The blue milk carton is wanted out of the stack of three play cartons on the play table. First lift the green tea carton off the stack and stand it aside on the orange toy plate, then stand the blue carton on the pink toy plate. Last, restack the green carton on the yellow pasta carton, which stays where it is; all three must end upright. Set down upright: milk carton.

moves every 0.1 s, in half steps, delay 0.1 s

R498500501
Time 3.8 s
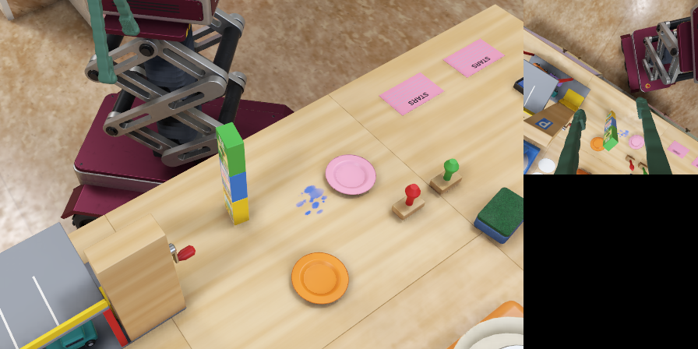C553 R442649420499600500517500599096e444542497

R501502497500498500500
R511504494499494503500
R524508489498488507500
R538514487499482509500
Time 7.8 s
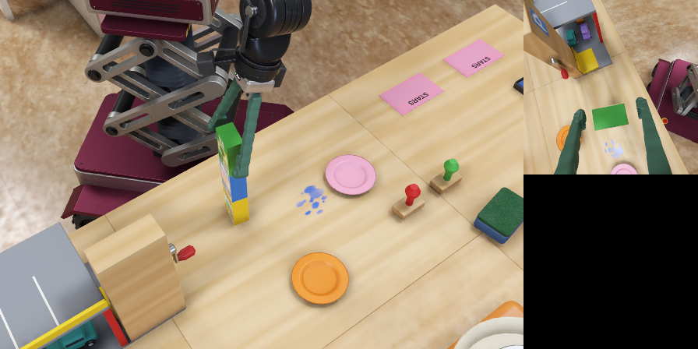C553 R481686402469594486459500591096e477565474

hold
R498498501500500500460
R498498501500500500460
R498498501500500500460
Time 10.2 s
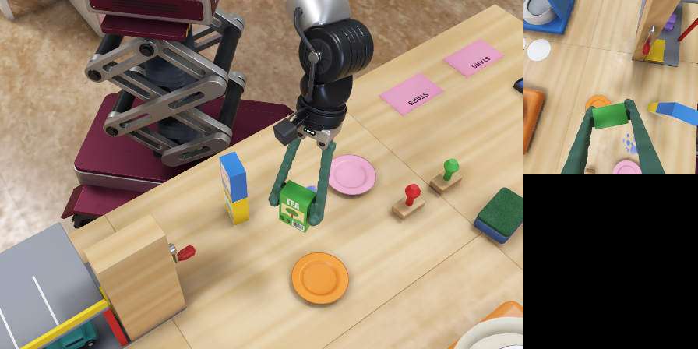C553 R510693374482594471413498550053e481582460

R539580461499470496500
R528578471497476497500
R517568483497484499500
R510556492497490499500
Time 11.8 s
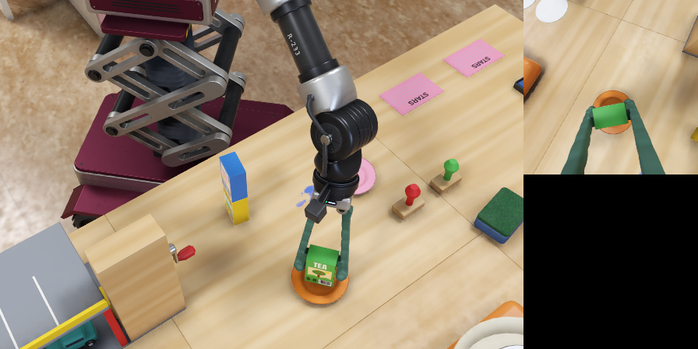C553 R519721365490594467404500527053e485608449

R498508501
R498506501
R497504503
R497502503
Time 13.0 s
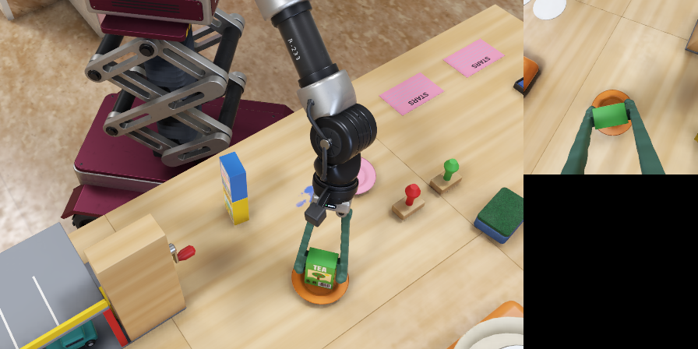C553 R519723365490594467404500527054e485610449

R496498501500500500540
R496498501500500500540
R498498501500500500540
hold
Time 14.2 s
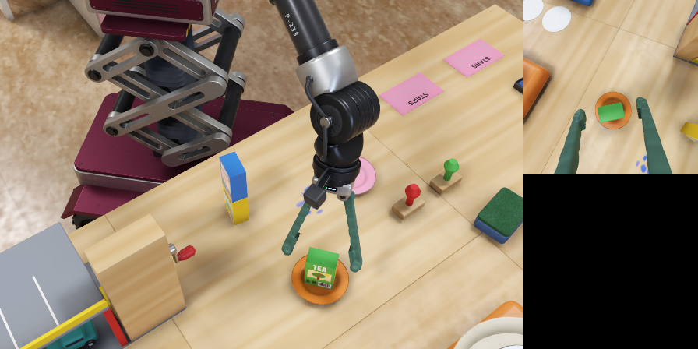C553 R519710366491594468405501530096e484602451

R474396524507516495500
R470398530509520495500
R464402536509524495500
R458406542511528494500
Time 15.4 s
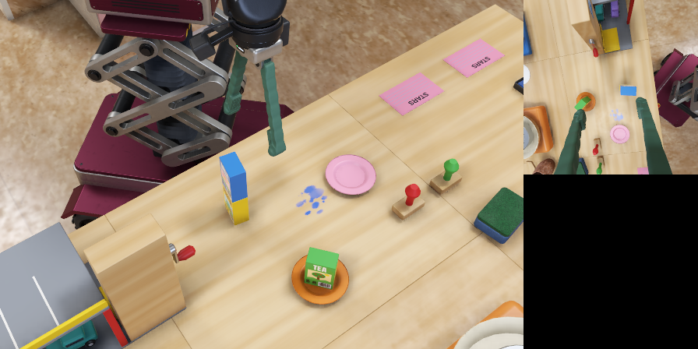C553 R491666396495600492442504581096e460559472

R458574538511526494500
R473578524507518495500
R486572514505510496500
R490560508503506497500
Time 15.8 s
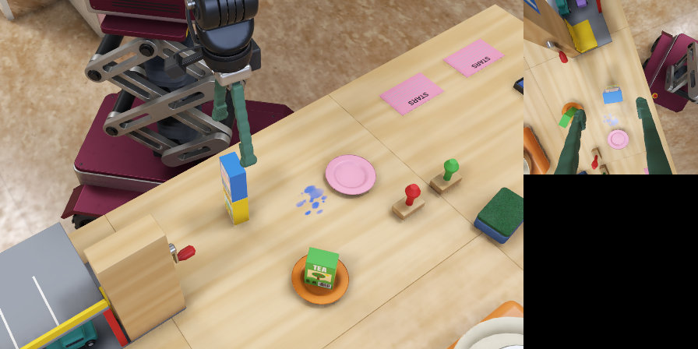C553 R484682403499600498457501590096e457560470

R495540504502504499500
R499526503
R498512501
hold
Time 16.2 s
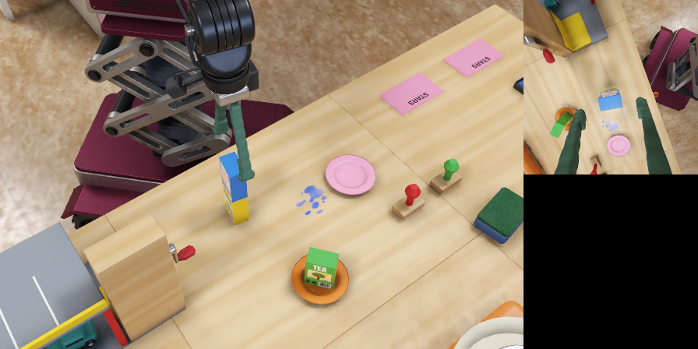C553 R484690404500600500459500591096e457564465

hold
hold
R498508501
R496520501499502498500
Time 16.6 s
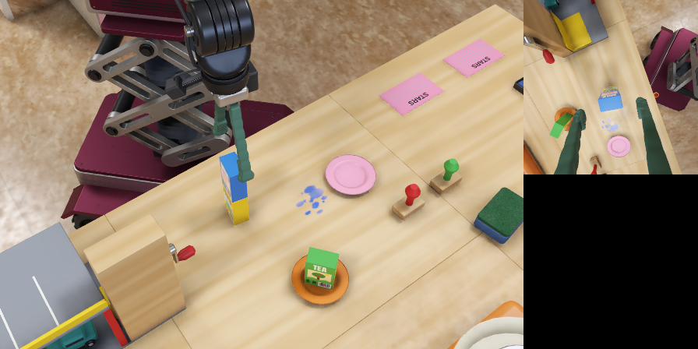C553 R483690404500600499459500591096e457565465

R496536499
R496546499
R497548499
R497542499500500500500
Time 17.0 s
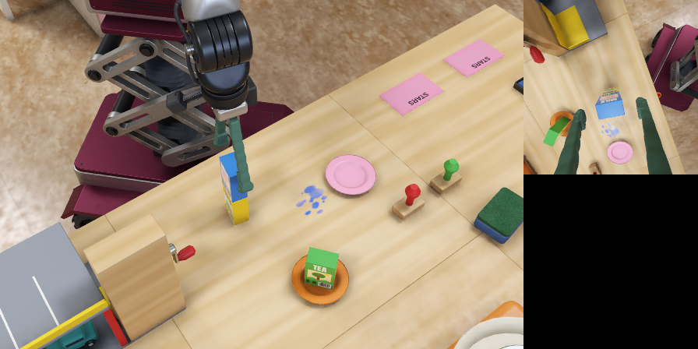C553 R483699404500600500459501591096e458568462

R497528499
R498518501
R496508501
hold
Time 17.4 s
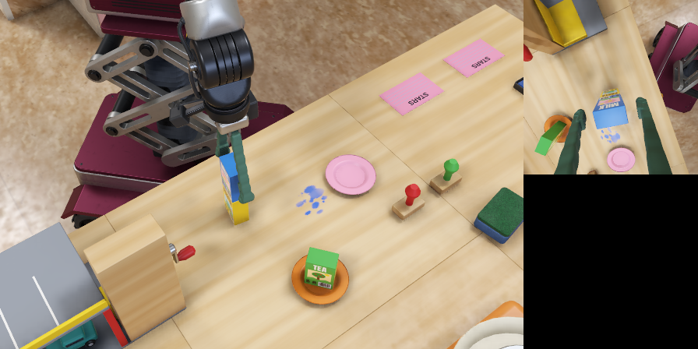C553 R483705404500600500459500591096e459572459

hold
R498500501
hold
hold
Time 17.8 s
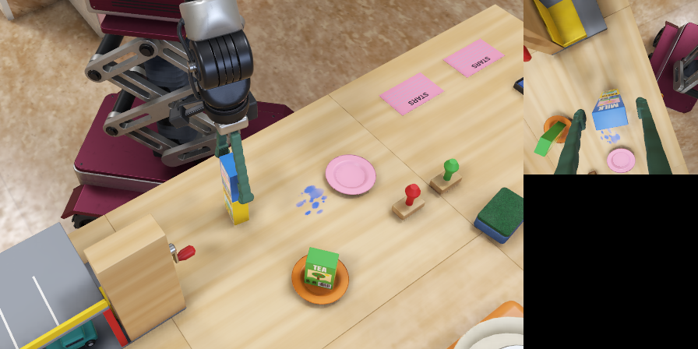C553 R483705404500600500459501591096e459573458

R498498501500500500460
R498498501500500500460
R498498501500500500460
R497498499500500500474
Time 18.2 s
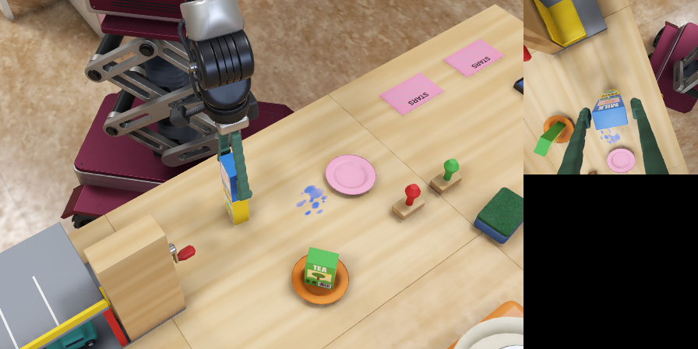C553 R483705404500600499459500591064e459573458

hold
hold
R496500501
hold
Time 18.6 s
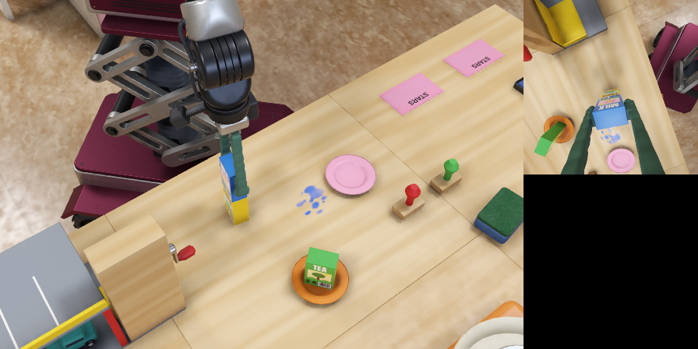C553 R483705404500600499459500591053e459573458

hold
hold
R498488501
R501476502
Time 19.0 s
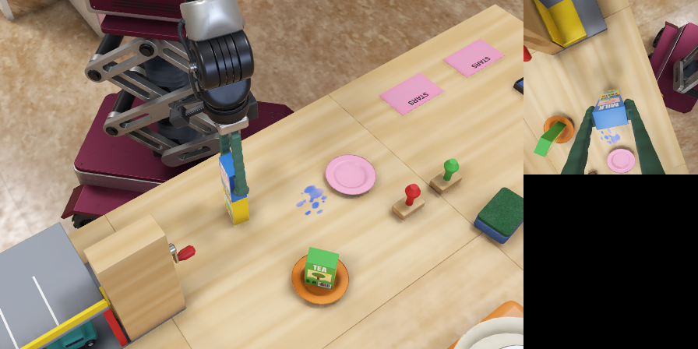C553 R483705404500600500459500591053e459573458

R513470508
R531474515
R554488521
R574502529502500499500
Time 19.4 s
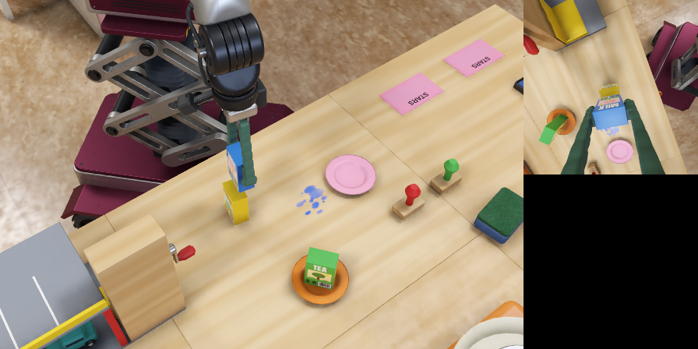C553 R488700406500600499459501591053e460569462

R582514535
R588520539
R590522538
R589524536
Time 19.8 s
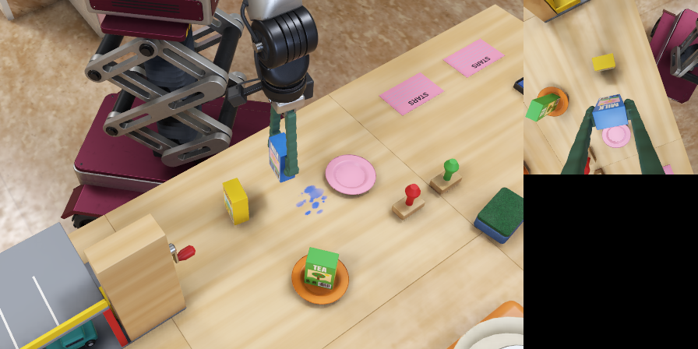C553 R507703413500600500460500591053e471571464

R587530537
R587532535
R577532532
R565530528
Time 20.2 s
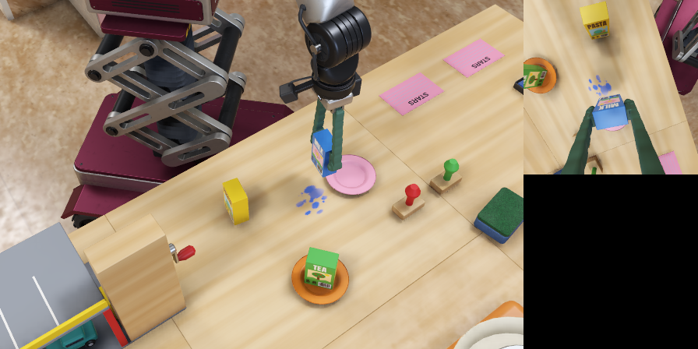C553 R527710420499600500459500591053e485577466

R550528523
R538526518
R525522510
R511518507
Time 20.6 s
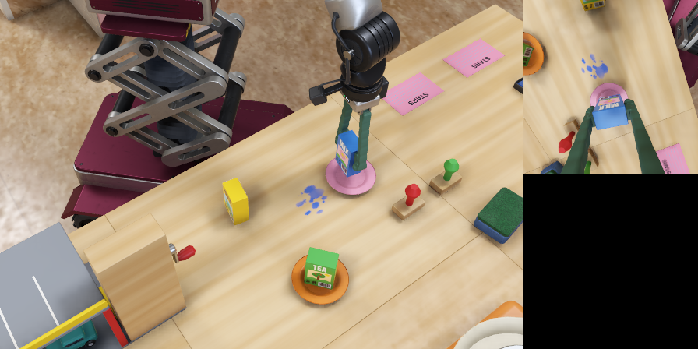C553 R538716425500600500460500591053e494583468

R503508501
hold
hold
hold
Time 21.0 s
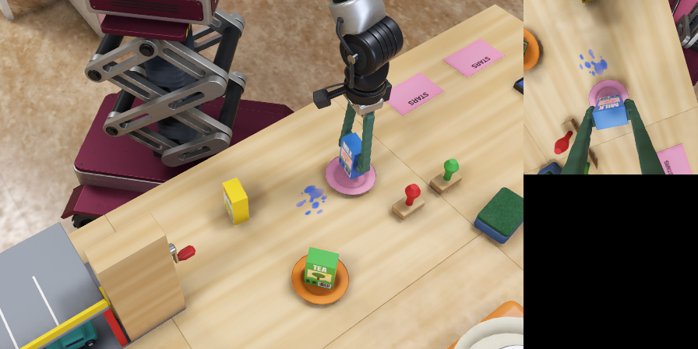C553 R539718425500600500459500591053e495585468

R497500499
R497504497
R496506495
R496508495
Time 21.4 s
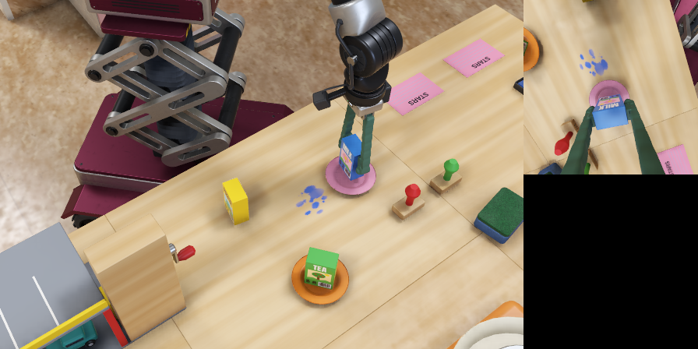C553 R539719425500600500459500591053e495586467

R495508498
R496508499
R498506501
R498506501
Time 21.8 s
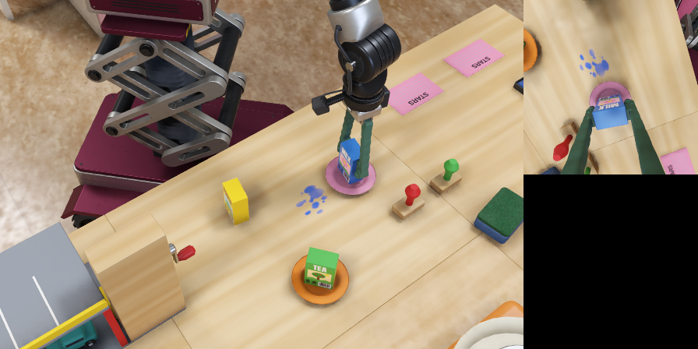C553 R539721424500600500459500591053e495587466

R498506501
R498506501
R498504501
R496502501
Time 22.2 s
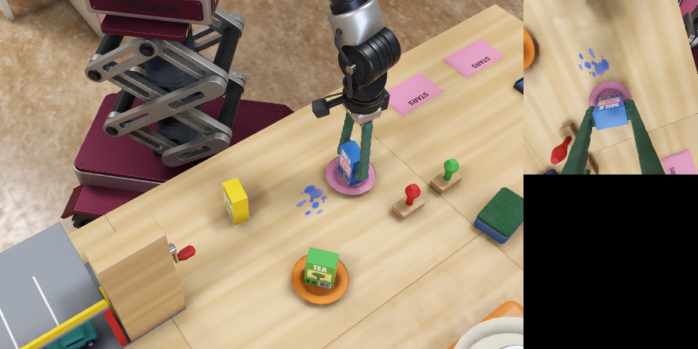C553 R539723424500600500459500591053e496589466

R496498501
hold
hold
hold
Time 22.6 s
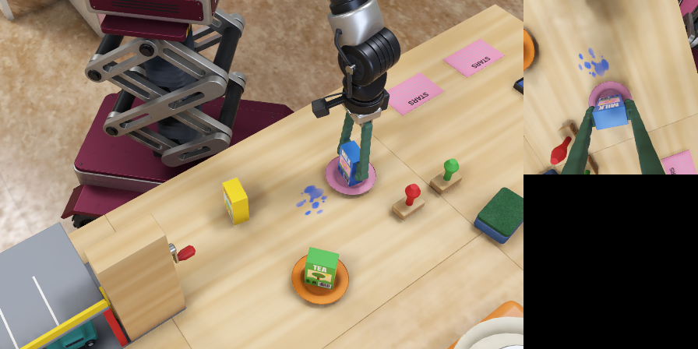C553 R539723424500600500459500591053e496589466

hold
R498498501
R498498501500500500540
R498498501500500500540
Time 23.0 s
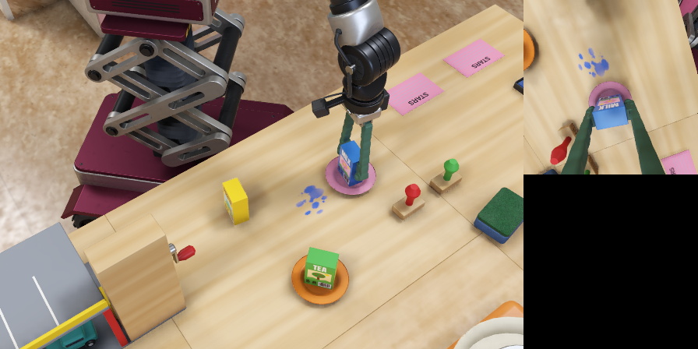C553 R539723424500600500459500591053e496589466

R498498501500500500538
hold
hold
hold
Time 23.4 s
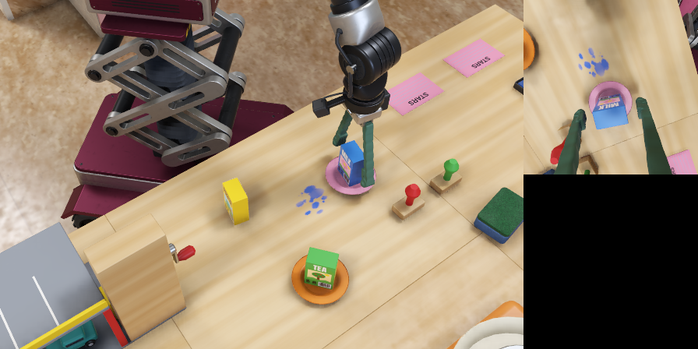C553 R539723424500600500459500591096e496589466

R496488499
R496472499
R496450499500498500500
R497434497500496500500
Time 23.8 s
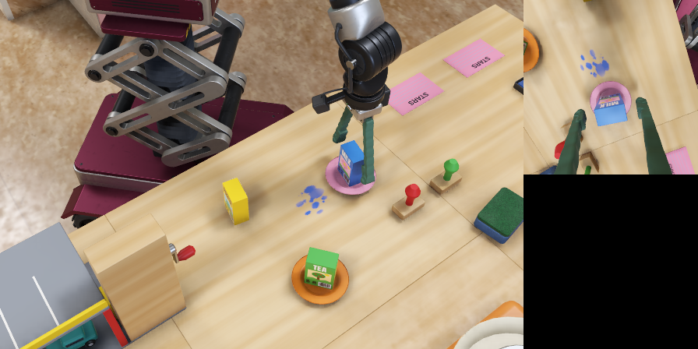C553 R539719424500600500459500591096e495587467

R494418489499492503500
R491406480497488503500
R486404467493482505500
R482412453494478506500
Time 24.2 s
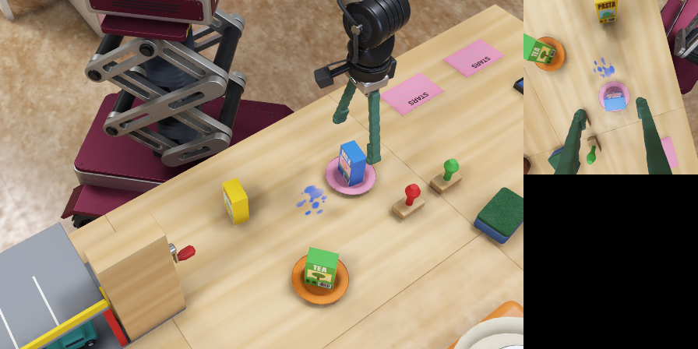C553 R538700420498600497453502588096e491577471

R478422438493472509500
R473434429491470510500
R471448423490468508500
R471464417488468508500
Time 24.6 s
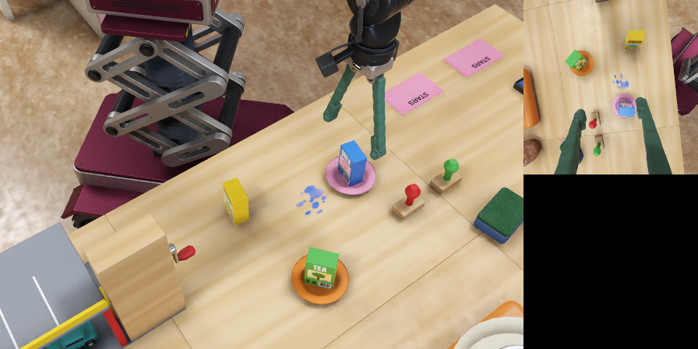C553 R533684407493599490435503576096e486572472

R469484413488468508500
R469496413488466508500
R468512416488466508500
R470528420488468508500
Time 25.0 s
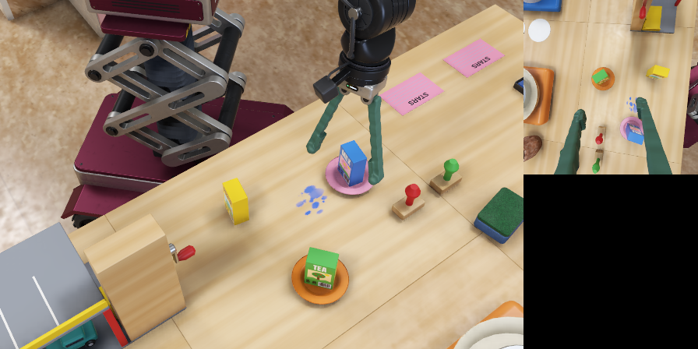C553 R527681388491598481418503557096e483577465

R473548425488470508500
R477562430490470508500
R481570447491476505500
R485572463491482503500
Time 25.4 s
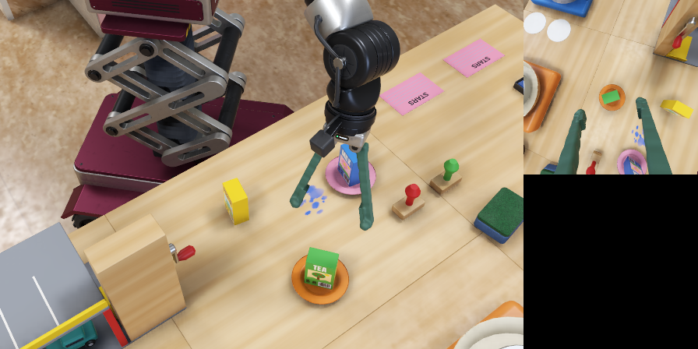C553 R521693371490596473407500537096e482588457

R493562479492488503500
R495552491496492501500
R497538499
R496524501
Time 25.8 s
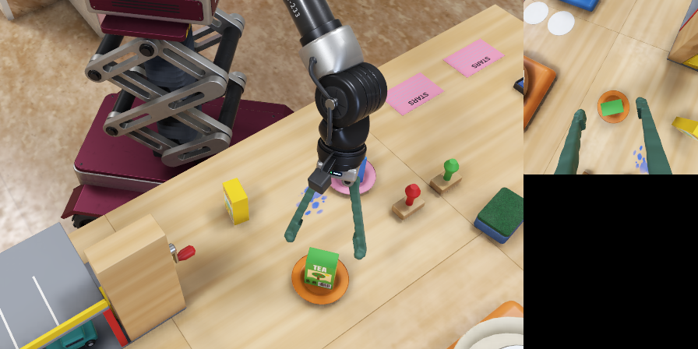C553 R520706367490594469404499529096e483597453

R496510501
hold
hold
hold
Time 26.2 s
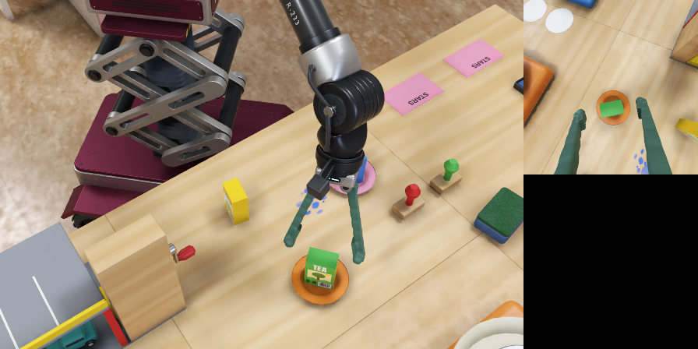C553 R520708367490594468404500529096e483599452

R498510501498498501500
R497522499
R496536499
R495544498
